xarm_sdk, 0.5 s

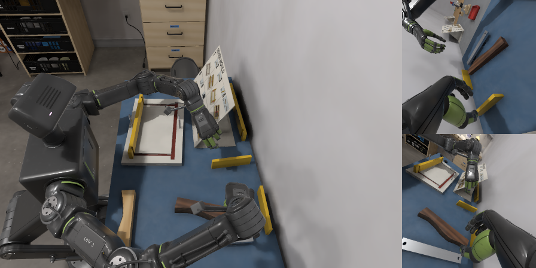R 518 -338 239, 1 0 -100, 35 94 0, 35, tips 15 22 124, 21 71 125, 4 72 125, -12 72 121, -28 74 109. L 557 -32 165, 48 0 -88, 1 100 0, 32, tips 15 -24 124, 23 -71 125, 7 -71 126, -10 -40 66, -21 -39 59. Base. Camera 338 -615 946, 18 61 -77, 97 -24 4
right.set_servo_cartesian([518.4, -338.5, 239.1, -180.0, 0.3, 159.7])
right.set_gripper_position(307)
right.move_thumb(15.3, 21.7, 124.4)
right.move_index(21.0, 71.0, 125.1)
right.move_middle(4.2, 71.6, 125.5)
right.move_ring(-12.5, 71.8, 121.4)
right.move_little(-27.8, 73.9, 109.5)
left.set_servo_cartesian([557.4, -32.1, 164.6, 179.8, 28.6, 179.2])
left.set_gripper_position(286)
left.move_thumb(15.1, -23.5, 124.2)
left.move_index(23.3, -71.0, 125.4)
left.move_middle(6.5, -70.7, 125.6)
left.move_ring(-10.2, -39.9, 65.7)
left.move_little(-21.1, -39.2, 59.5)
base.move(0.0, 0.0, 0.0)

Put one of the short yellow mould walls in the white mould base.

right.set_servo_cartesian([518.2, -338.7, 239.1, -179.9, 0.4, 159.7])
right.set_gripper_position(310)
right.move_thumb(15.7, 21.7, 124.7)
right.move_index(21.5, 71.6, 124.9)
right.move_middle(4.3, 71.6, 125.4)
right.move_ring(-12.4, 71.9, 121.4)
right.move_little(-27.8, 74.1, 109.5)
left.set_servo_cartesian([616.7, -58.9, 99.4, 180.0, 42.3, 177.0])
left.set_gripper_position(303)
left.move_thumb(15.2, -21.8, 124.2)
left.move_middle(6.5, -71.2, 125.9)
left.move_ring(-9.7, -40.0, 66.0)
left.move_little(-21.4, -39.3, 59.6)
base.move(-0.1, 0.2, 0.0)
